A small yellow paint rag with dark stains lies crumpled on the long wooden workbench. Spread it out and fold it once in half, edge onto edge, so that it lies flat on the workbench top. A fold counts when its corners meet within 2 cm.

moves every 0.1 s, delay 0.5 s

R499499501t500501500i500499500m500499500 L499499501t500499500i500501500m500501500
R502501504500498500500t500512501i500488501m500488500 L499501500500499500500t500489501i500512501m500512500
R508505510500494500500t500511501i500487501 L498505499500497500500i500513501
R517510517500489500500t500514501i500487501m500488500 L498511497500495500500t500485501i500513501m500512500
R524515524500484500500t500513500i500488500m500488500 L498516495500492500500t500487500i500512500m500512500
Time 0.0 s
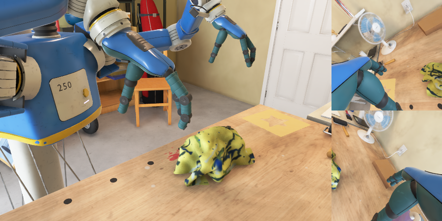C523 R494544352500600500592500460096t515488623i521606624m504606625e400515321 L550543451500600500408500539096t515512623i521394624m504394625e512536533

R529519529500481500500t500512500i500489500m500488500 L498519494500491500500t500487500i500511500m500512500
R531521532500479500500t500512500i500490500m500488500 L497520493500490500500t500488500i500510500m500512500
R532521532500479499500t500512500i500489500m500488500 L497521493500490500500t500488500i500511500m500512500
R531520532500479499500t500510500i500488500m500488500 L496520493500490499500t500490500i500512500m500512500
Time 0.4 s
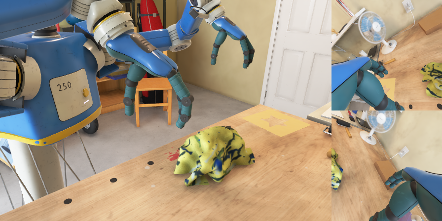C523 R496545354500600500594500465081t515498624i521594625m504596625e401515321 L550544451500600500407500537082t515502624i521406625m504404625e512536532

R531519532500479499500t500509500i500494500m500495500e536513509 L496519493500490499500t500492500i500506500m500505500
R532518533500479500500t500502500i500496500m500495500e537513511 L496517493500490500500t500498500i500504500m500505500
R532515534500479499500t500503500m500497500e540513515 L497516493500490500500t500497500
R533513534500479499500i500496499m500498499e540515517 L497513493500490500500i500504499e505500490
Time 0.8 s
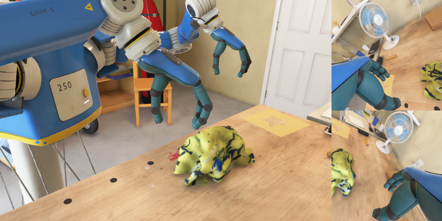C523 R507552365499600500599501489053t515513624i521581626m504582625e413519321 L550552448499600500404499526053t515487624i521419626m504419625e513538531

R533511533501479499500t501508498i500493498m500497499e538513519 L497511494500490500500t500492498i500507498m500503499e504496490
R533509534501479500500t500501500i500500499m500499500e540514523 L496508493500490500500t500499500i500500499m500501500e503494489
R533507535500479499500i500502500e541513527 L496508493500490500500i500498501e503495488
R534507535500479499500i500504501e540513531 L497507493500490499500e505496487
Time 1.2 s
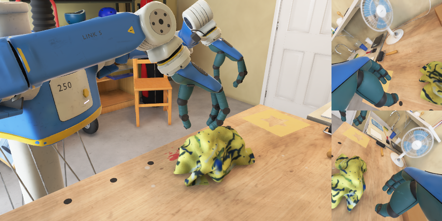C523 R519560377499600500599501516036t515521625i521572626m504573625e426524324 L549560446500600500401500513036t515479625i521428626m504428625e515542527

R534507534500479499500 L497507493500490499500
R534507535500479500500 L496507492500490500500
R534507534500479499500 L496507492500490500500
R534507534500480499500 L497507492500490500500
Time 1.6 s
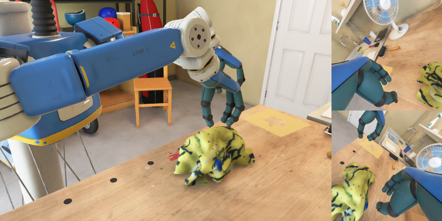C523 R532564389499600500590501543028t516525624i521568624m504570625e441529331 L548564443500600500400500500028t515475624i521432624m504430625e516541524

R533510533500480499500 L497510493500490500500
R532514534500479499500 L496515493500490500500
R524527526500481499500 L497527495500491500500
R514540516500485499500e513511534 L498540496500493500500e499473499
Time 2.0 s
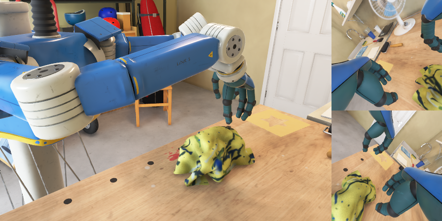C523 R546568402499600500575501566032t515524625i521571625m504570625e456534344 L547568440500600500401500487031t515476624i521430626m504430625e518541519

R506544506500491499500e507520525 L498545498500495500500e499473501
R501535499500495499500 L499533500e499481504
R498522499500497500500 L496522499e500506500
R498509498 L499508500500499500500e501505499
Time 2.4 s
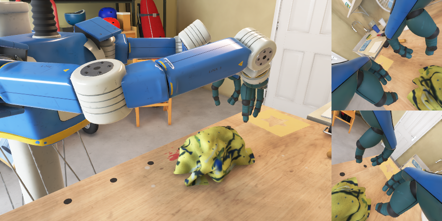C523 R559572414499600500555500583032t515524625i521571625m504570625e470537364 L546572437500600500403500474031t515476624i521430626m504430625e519543513

hold
hold
R497500500
hold
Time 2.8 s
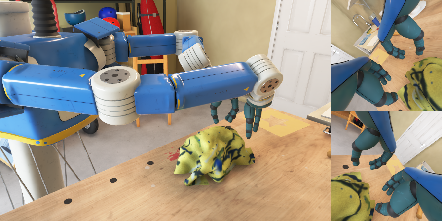C523 R562588417500600501545500589032t515524625i521571625m504570625e474544376 L546588437500600500405500468031t515476624i521430626m504430625e519538512

hold
R497497499 L498497499
L497496498
hold
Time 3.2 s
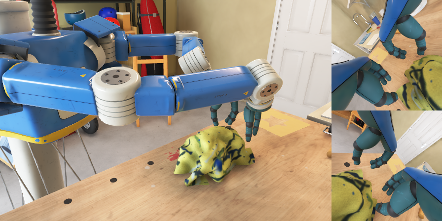C523 R562589417500600500544500590032t515524625i521571625m504570625e474544376 L546589437500600500405500467031t515476624i521430626m504430625e519539512

hold
R498498499
hold
R498499499 L499500500
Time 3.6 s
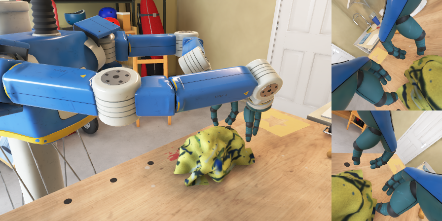C523 R562589417500600500544500590032t515524625i521571625m504570625e474544376 L546589437500600500405500467031t515476624i521430626m504430625e519539512

R498505499 L499505500
R498513499 L499513500
R498520500 L499520499
R498523500 L499524499
R498522500 L499522500
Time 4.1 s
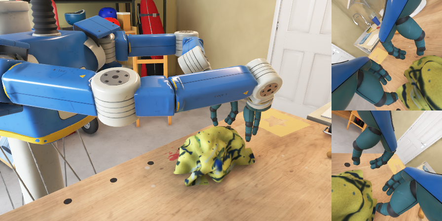C523 R562589417500600500544500590032t515524625i521571625m504570625e474544375 L546588437500600500405500468031t515476624i521430626m504430625e519539512

R498519500 L498519500
R498514500 L498514500
R498512500 L498512500
R498507499 L499507500
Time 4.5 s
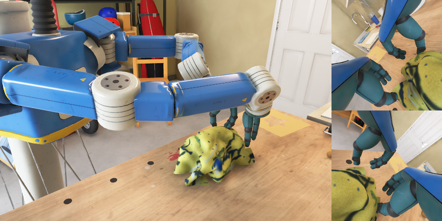C523 R562594417500600500544500590032t515524625i521571625m504570625e474547376 L546594436500600500405500468031t515476624i521430626m504430625e519541512

L499502499
hold
hold
hold
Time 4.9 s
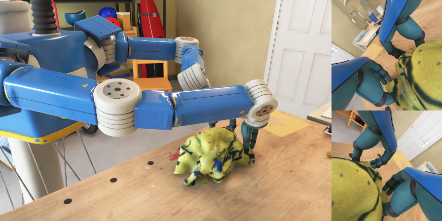C523 R562602417500600500544500590032t515524625i521571625m504570625e474551377 L546601437500600500405500467031t515476624i521430626m504430625e519545512

hold
R498499499
R498500499
hold
R498500500
hold
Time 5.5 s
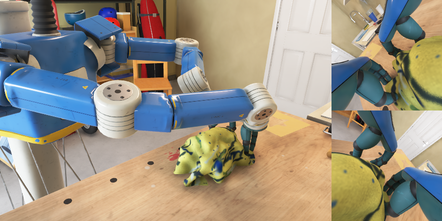C523 R562603417500600500544500590032t515524625i521571625m504570625e474552377 L546603437500600500405500468031t515476624i521430626m504430625e519546512

hold
Rt500506500i500496500m500495500 Lt500495500i500506500m500505500
hold
Ri500495500m500495500 Lt500495500i500507500m500505500
Rt500505500i500495500m500495500 Lt500495500i500507500m500505500
Rt500505500m500495500 Lt500496500i500507500m500505500
Rt500505500i500495500m500495500 Lt500496500i500507500m500505500
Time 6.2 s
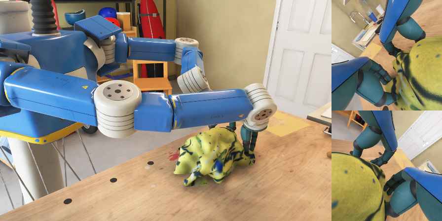C523 R562603417500600500544500590032t515524624i521571625m504570625e474552377 L546603437500600500405500468031t515476624i521430626m504430625e519546512

Rt500505500i500495500m500495500 Lt500495500i500507499m500505500
Rt500505500i500495500m500495500 Lt500495500i500507499m500505500
Rt500506500i500495500m500495500 Lt500495500i500507500m500505500
Rt500506500i500495500m500495500 Lt500495500i500505500m500506500
